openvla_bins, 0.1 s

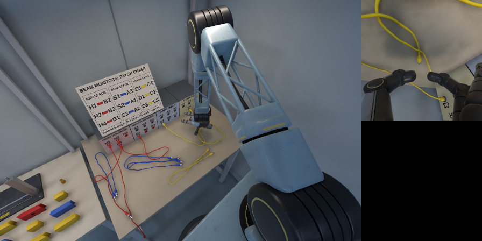R 140 26 1160, 10 21 97, -91 -37 17, 24, tips 0 -25 158, 30 125 157, 0 23 160, -30 125 157. Camera 952, 0 -67 -75

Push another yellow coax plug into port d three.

129 135 138 137 129 127 40 128 128 128 128 128 128 128 128 128 128 128 128
